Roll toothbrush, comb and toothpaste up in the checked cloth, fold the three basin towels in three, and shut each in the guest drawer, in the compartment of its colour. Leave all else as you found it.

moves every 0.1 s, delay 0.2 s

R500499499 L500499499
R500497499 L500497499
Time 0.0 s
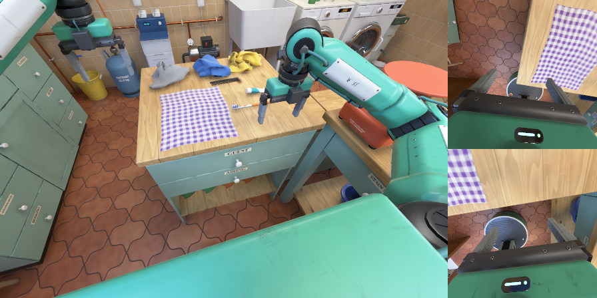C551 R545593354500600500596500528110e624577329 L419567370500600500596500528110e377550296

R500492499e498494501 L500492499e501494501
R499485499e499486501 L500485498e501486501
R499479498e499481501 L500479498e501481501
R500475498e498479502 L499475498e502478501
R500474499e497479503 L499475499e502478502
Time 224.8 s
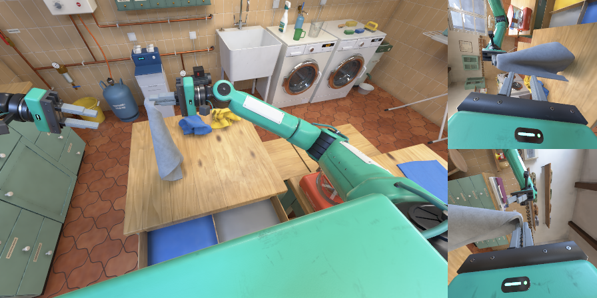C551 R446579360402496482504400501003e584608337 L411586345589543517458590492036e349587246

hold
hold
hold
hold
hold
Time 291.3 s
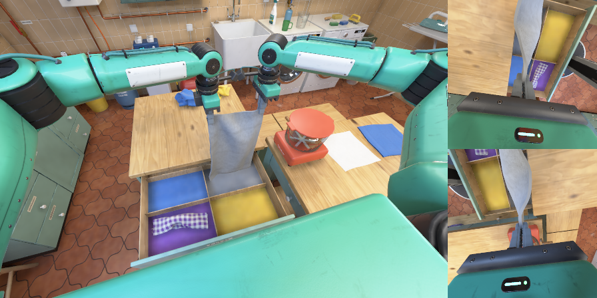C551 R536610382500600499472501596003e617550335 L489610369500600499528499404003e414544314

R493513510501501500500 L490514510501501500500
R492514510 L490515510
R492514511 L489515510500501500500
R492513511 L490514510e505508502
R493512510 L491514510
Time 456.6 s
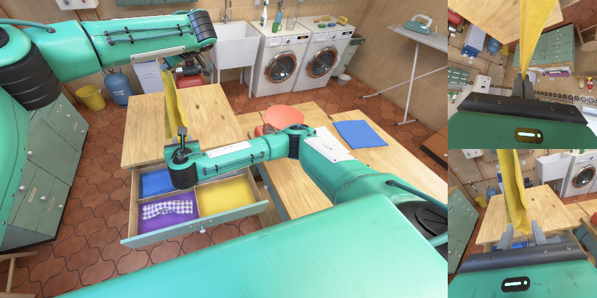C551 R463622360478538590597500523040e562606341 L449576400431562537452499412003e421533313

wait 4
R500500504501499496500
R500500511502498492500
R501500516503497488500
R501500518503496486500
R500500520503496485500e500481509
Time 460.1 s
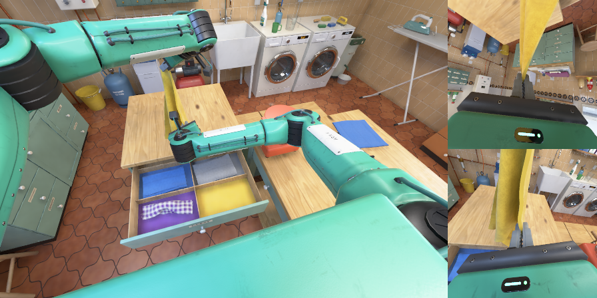C551 R461627385483538591589466531003e562596346 L449576400431562537452499412003e421533313

hold
hold
hold
hold
hold
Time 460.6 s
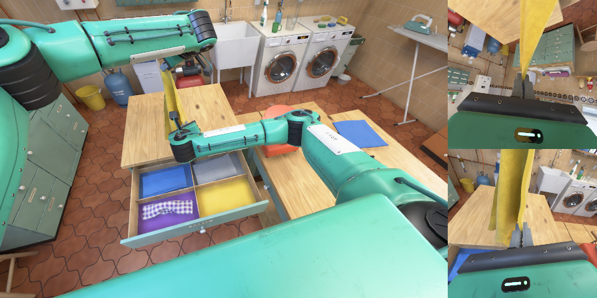C551 R461627385483538591589466530003e562596346 L449576400431562537452499412003e421533313

hold
hold
R504499498497500501500 L501500495500498498500
R509499498493500503500 L503502492499497496500
R514498499490501504500 L505504489497495493500
R517498499487501505500 L507506486496493491500
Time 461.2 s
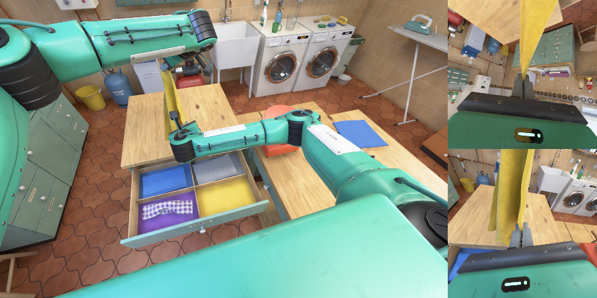C551 R462627385483539590589467531003e563596346 L449576400431563536453500412003e421533313

R519498499486501506500e525494500 L507507485496492491500
R519497498485500507500 L508507485496493490500
R519497498485500507500 L508507484496493490500e500501500
R519498498485500506500 L507507484496493490500e501494499
R518497497486499504500 L507506484496493491500e500493498
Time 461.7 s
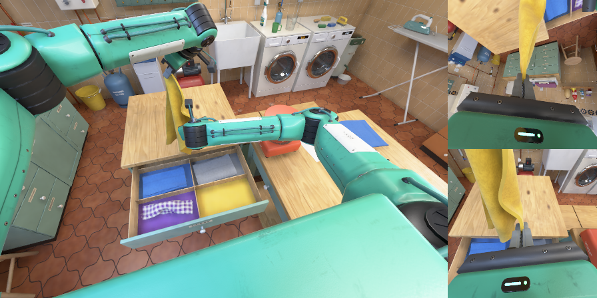C551 R471627385479557579592484536003e575594346 L452580393438575525464501407003e420536314

R517496496487497502500 L507505484497493491500e499495499
R516496494489494499500 L507505484498493491500e497498499
R516496492491490496500 L506505484499493492500e495498498
R516496491492488494500 L506506483499494493500e496495498
R516495491493487493500 L507505483499494493500e494499498
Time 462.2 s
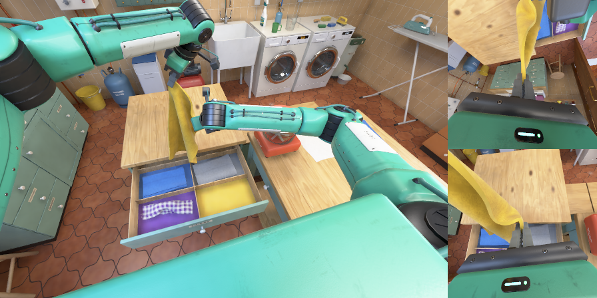C551 R481626383473574562591499542003e588590344 L457584386450585513476500403003e418533312

R516496490493487493500 L507505484499494492500e493503499
R516496490492488494500 L506506484499494492500e491506499
R516496491492488494500 L506505484499494493500
R517496491492487493500 L506505483499494493500
R516496490492487493500 L507505484499494493500
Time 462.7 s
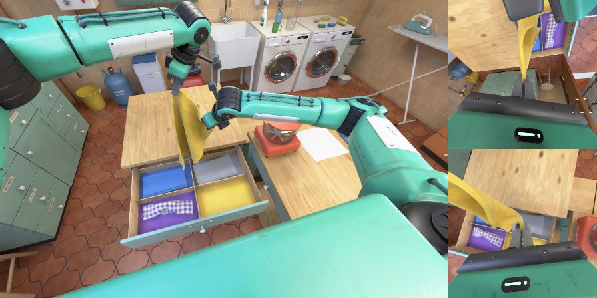C551 R490624379470585544579496562003e598583343 L461587378461592506487501401003e413532311

R517496490492488493500 L507505484499494493500
R517495490492488493500 L507505484499494492500
R517494491492488493500 L507505484499494492500
R516495491494487493500 L505506485499495493500
R514494492496486494500 L505507485499495494500
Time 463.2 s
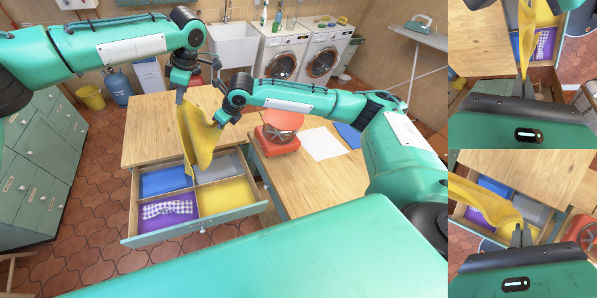C551 R499622374473593524562498579003e605577341 L465590370473596501498501400003e407536310

R513493493497486494500 L504508487500495495500
R512493493498485494500 L504510488500495496500
R511493493499485495500 L504511488500495496500
R511493493500485495500 L504510488501495496500e493506498
R512493494500485495500 L503510488501495496500
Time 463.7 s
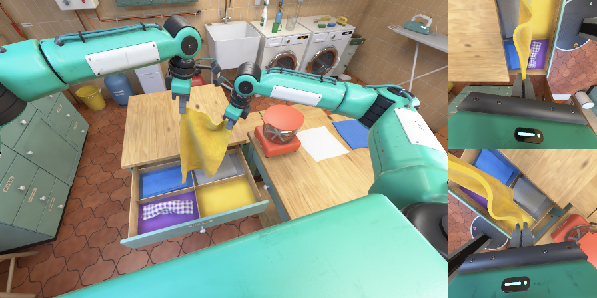C551 R507619371480597510539499592003e608573340 L468595363483599499507500400003e402540309

R512493494499485494500 L503511488500495496500
R511492494499485494500 L504511488500495496500
R511492494499485495500 L504511488501495496500
R512493494499485495500 L503511488501495496500
R512493493500485494500e502492500 L504511488500495496500
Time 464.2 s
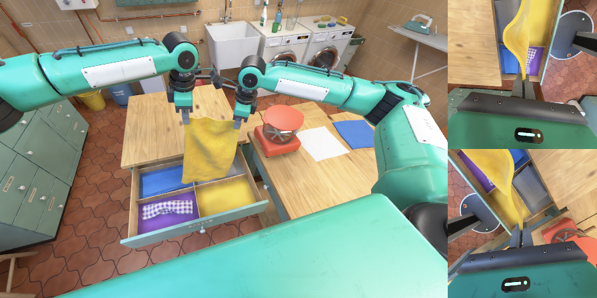C551 R514616368487599504512497599003e610570340 L470601358490599498516500401003e397544308

R512493494500485494500e500490501 L504510488500495496500
R512493495499485495500 L504510488501495496500e493516498
R511496495499486495500 L503513489501496497500
R509501496500488496500 L502516492500497497500
R507513498500492497500 L500522495500498498500
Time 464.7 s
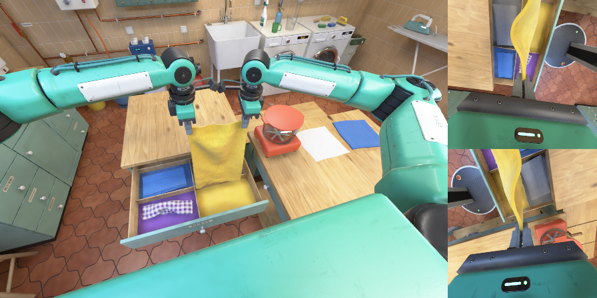C551 R521613366496600500484499599003e612566339 L473608352498600499525500403003e393550306

R505522501 L499526499
R503522502 L499524500
R502518501 L499518501
R501509499 L499509499
hold
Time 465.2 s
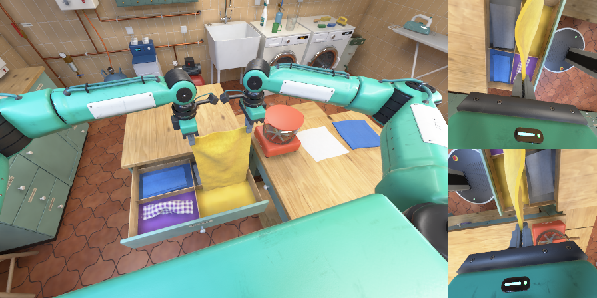C551 R525620366500600500472500596003e613569338 L474619351500600499528499404003e392558306

L498499498
hold
L499499499
hold
R499499499
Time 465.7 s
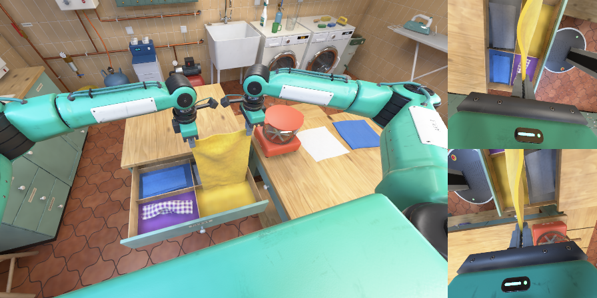C551 R525623366500600500472500596003e614570338 L473622351500600499528499404003e392559306

hold
hold
hold
hold
hold
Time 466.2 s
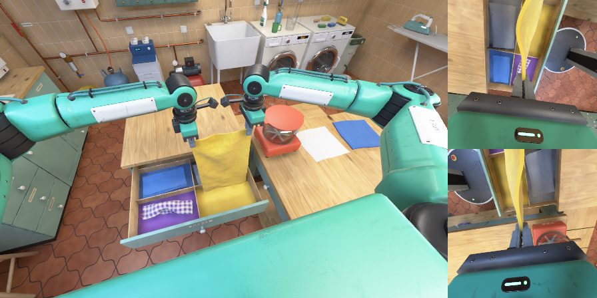C551 R525623367500600500472500596003e613570338 L473622351500600499528499404003e392559306

hold
hold
hold
hold
hold
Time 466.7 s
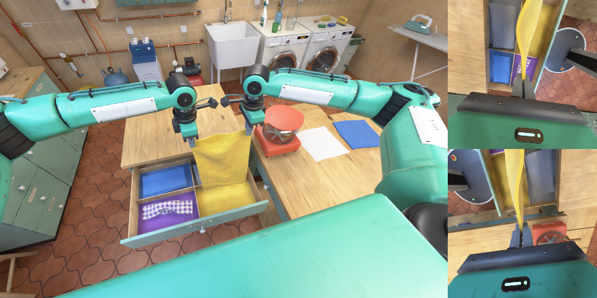C551 R525623367500600500472500596003e613570338 L473622351500600499528499404003e392559306

hold
hold
hold
hold
hold
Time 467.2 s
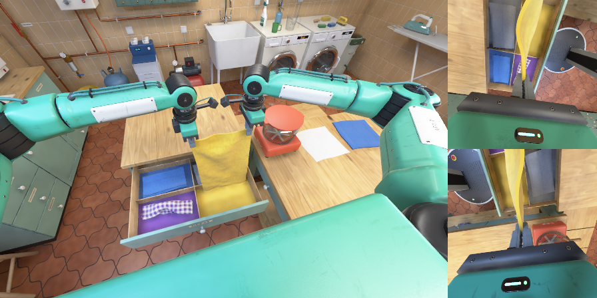C551 R525623367500600500472500596003e613570338 L473622351500600499528499404003e392559306

hold
hold
hold
hold
hold
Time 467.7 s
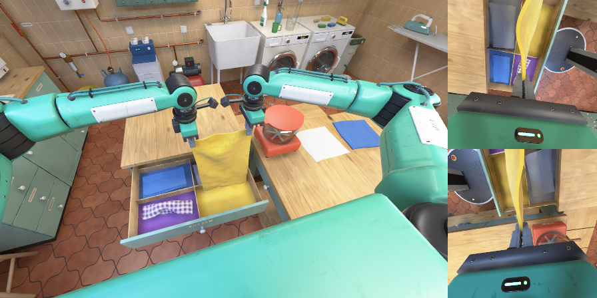C551 R525623367500600500472500596003e613570338 L473622351500600499528499404003e392559306

hold
hold
hold
hold
hold
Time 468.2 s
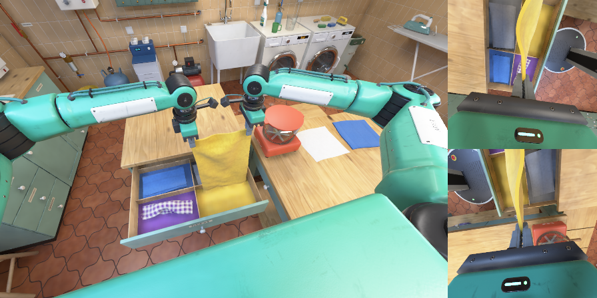C551 R525623367500600500472500596003e613570338 L473622351500600499528499404003e392559306

R498502500 L498504500
R497506502 L497509502
R497508503 L496511503
R496509503 L496511504
R496509502 L497512504
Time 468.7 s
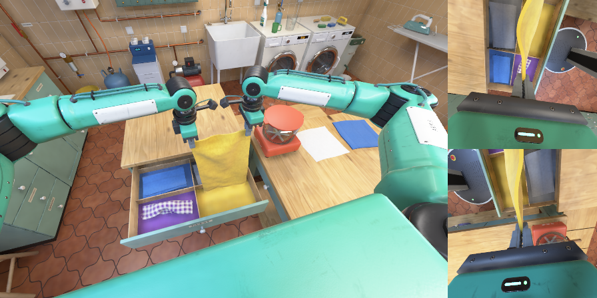C551 R524625368500600500472500596003e613570338 L473625352500600499528499404003e392561306

R497509502 L497512503501500500500
R497509503 L496512503
R497509503 L496512503e501506500
R496508503 L496512503e502503501
R496508503500501500500 L496512504e501505500
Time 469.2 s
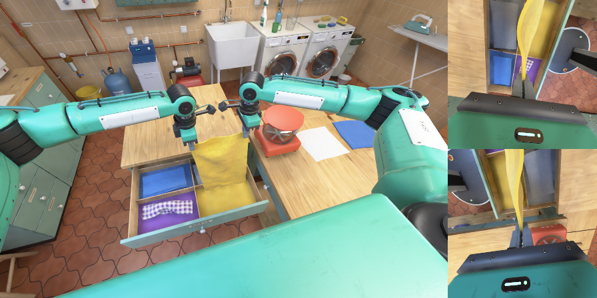C551 R523630370500600500472500596003e611573339 L471632355500600500528499404003e392564306

R497508502 L496511503500501500500
R497507502 L497509502
R498505500 L498506500
hold
hold
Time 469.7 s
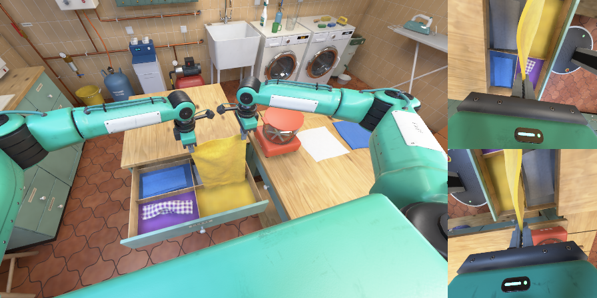C551 R522635372500600500473500596003e609575339 L470638357500600499527499404003e393567306

R500498499
hold
hold
hold
hold
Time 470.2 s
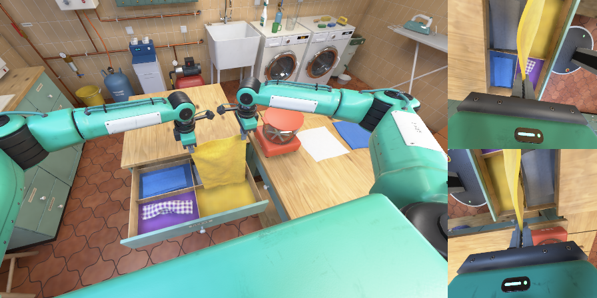C551 R522635372500600500473500596003e609575339 L469638357500600499527499404003e393567306

hold
hold
hold
hold
hold
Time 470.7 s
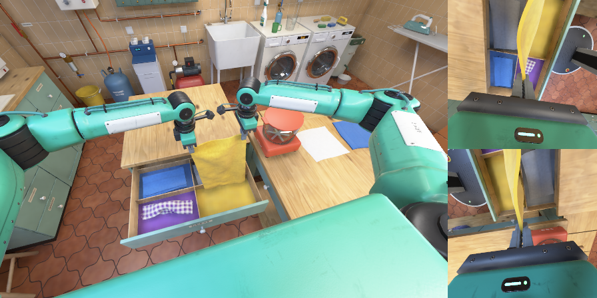C551 R522635372500600500473500596003e609575339 L470638357500600499527499404003e393567306

hold
hold
hold
hold
hold
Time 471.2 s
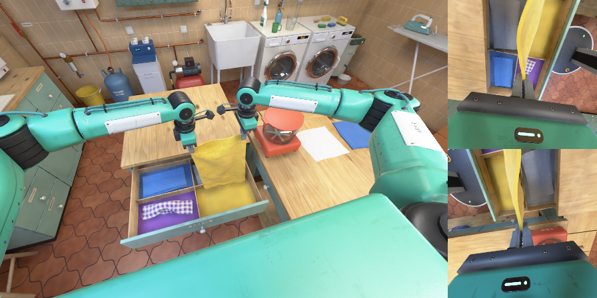C551 R522635372500600500473500596003e609575339 L470638357500600499527499404003e393567306

hold
hold
hold
hold
hold
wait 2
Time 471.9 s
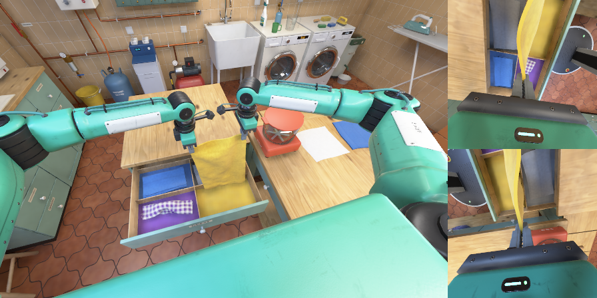C551 R522635372500600500473500596003e609575339 L470638357500600499527499404003e393567306

R498501499 L499500499
R497503499 L498501499
R497505499 L497502500
R497505499 L496503500
R496506499 L496503499
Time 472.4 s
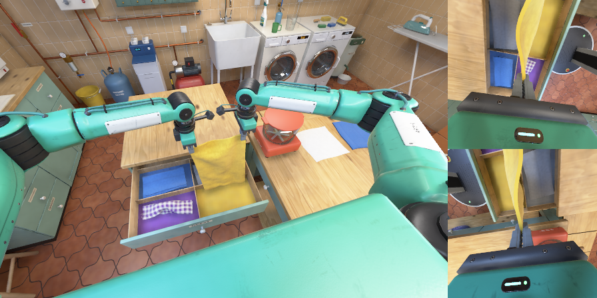C551 R521637372500600500473500596003e608576340 L469639357500600499527499404003e393568306

R497506499 L497503498
R499505496 L499503496
R500504493 L501503493
R501504491 L502504491
R502504490 L501504490
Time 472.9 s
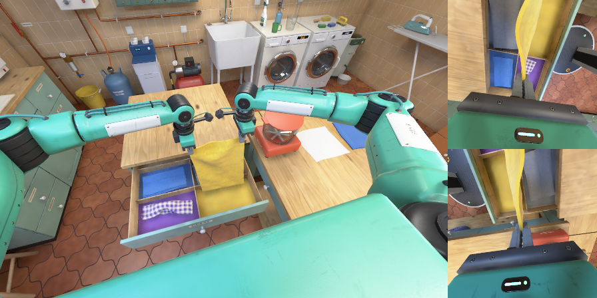C551 R520640371500600500473500596003e607578340 L468641356500600499527499404003e392569305

R502504490 L501504490
R502505490 L502505490
R502506489 L503506489
R503507488 L503507488
R504507486 L503508487
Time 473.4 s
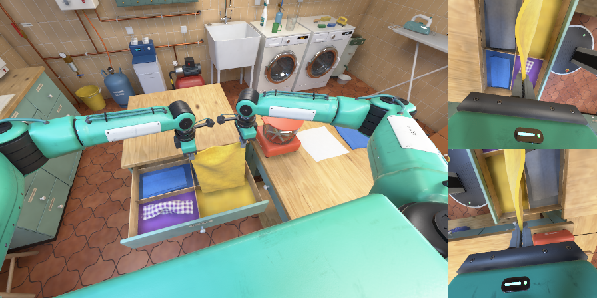C551 R521643367500600500473500596003e609579338 L470644352500600499527499404003e391571304

R503508486e503501498 L503508486
R503508486 L503508486
R503508486 L502509486
R504510486502500501500 L503510485502500500500e500505499
R503511485504500501500 L504511484504500501500e499503499
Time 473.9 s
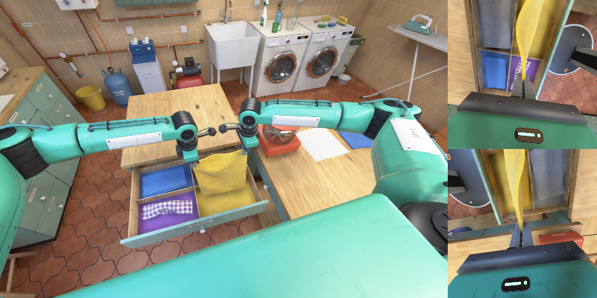C551 R523648360500600500473500596003e612580336 L471649346500600500527500404003e390573304

R503510484504500501500 L504511484504499501500
R504510484504499501500 L503511485504499501500
R503510486503499501500 L502510487504500501500
R502508489503500501500 L502508489
R501504493 L501504493501500500500
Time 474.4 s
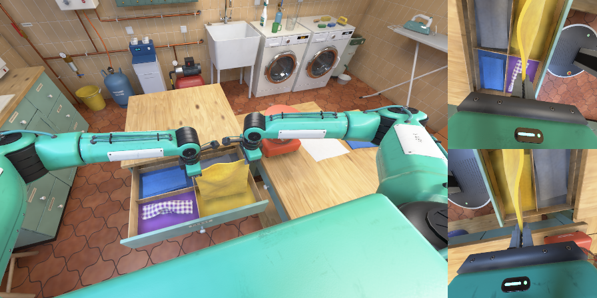C551 R526654353498600506473494596003e616583333 L474655338498600506527506404003e390576303

L500501496501500500500
hold
hold
hold
hold
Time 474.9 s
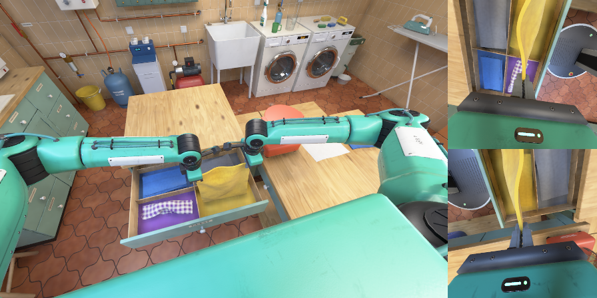C551 R526656351498600508473492596003e618584331 L474657336498600508527508404003e390577303

hold
hold
L499500499
hold
L499499499
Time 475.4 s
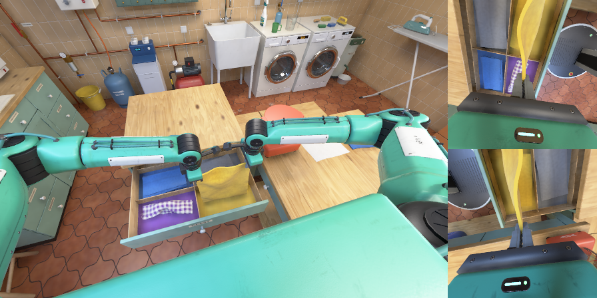C551 R526656351498600508473492596003e618584332 L474657336498600508527508404003e390577303

hold
hold
hold
hold
R499499499
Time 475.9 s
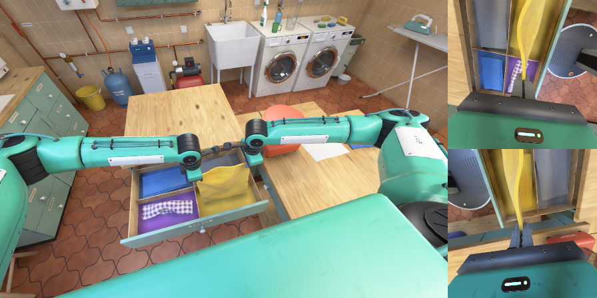C551 R526656351498600508473492596003e618584331 L474657336498600508527508404003e390577303

hold
hold
hold
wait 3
R500504498502501500500 L499504500502501501500
R501510498503502500500 L500510502503502501500
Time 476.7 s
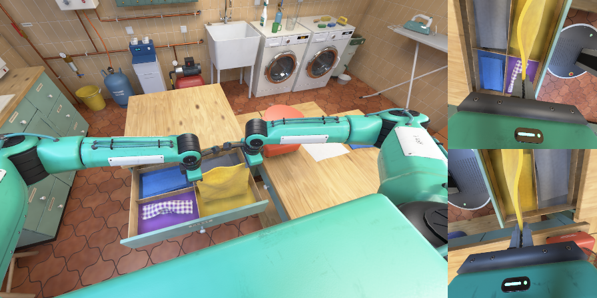C551 R526656351498600508473492596003e618584332 L474657336498600508527508404003e390577303

R502516498505503501500 L500516504504503501500
R502521498506504502500 L500519506506504501500
R502523498507504502500 L500521507507504501500
R502522500507504501500 L500522507507504501500
R501520505506503501500 L499521509506503501500e507509501
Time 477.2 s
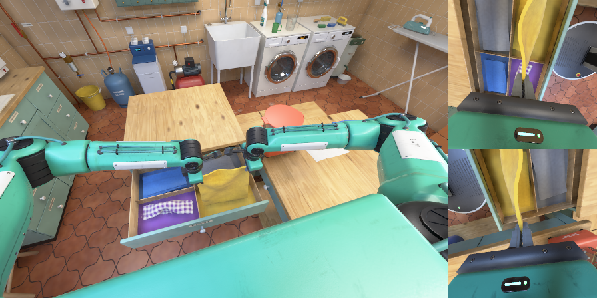C551 R527663351497599514478486596003e618587330 L474663338497599514522514404003e391581303

R499520509505502501500 L499520511505502501500e508508502
R499520511505501501500 L499519514505501501500
R498519512505501501500e493507502 L499519514505501501500
R498519513504501501500 L498519513505501500500
R498518513504500501500 L497519513504501500500
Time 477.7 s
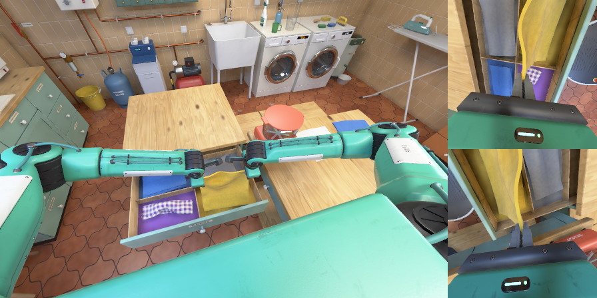C551 R527675354496597524483475595003e618593328 L474675344495597524517524404003e395586303

R499519512504500500500 L498519513504500501500
R498518512505501500500 L499519513504500501500
R499519510504501501500 L499520511504501500500
R500520507503500501500 L499521508503500500500
R500522503 L500522504502500500500
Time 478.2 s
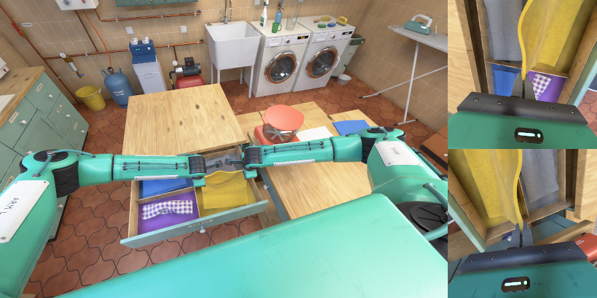C551 R527686362495595531484469594003e614598328 L474686352495595530516531406003e399593303

R500523501 L500522500e510512499
R501523500 L500523499501500500500e510511499
R501522499 L500522500
R500518499 L501518500
R501512499 L501512499
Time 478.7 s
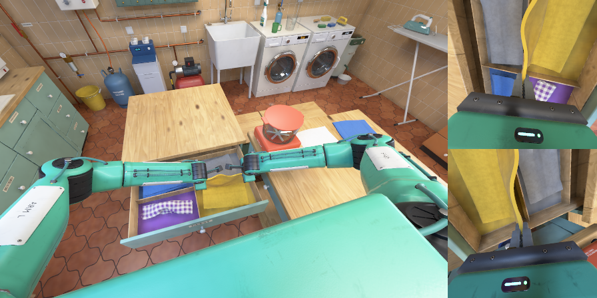C551 R527698364495594533484466593003e611603327 L474699355495594533516533407003e404599302

R500505499 L500506498
L499501499
R499499499
hold
hold
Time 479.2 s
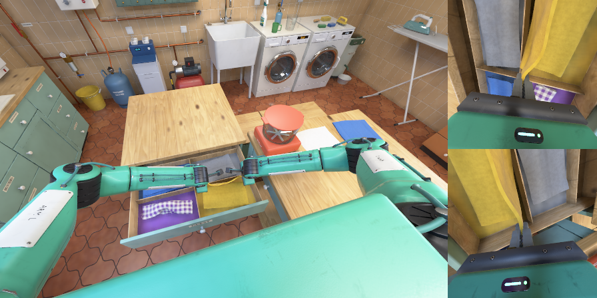C551 R528704364494594533484466593003e609606326 L474705355495594533516534407003e406603301

hold
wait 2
R500502496 L500503496
R501507493499501500500 L501507493499500500500
R502512489498501499500 L502511490498501500500
R502515486497500499500 L502515487497501499500
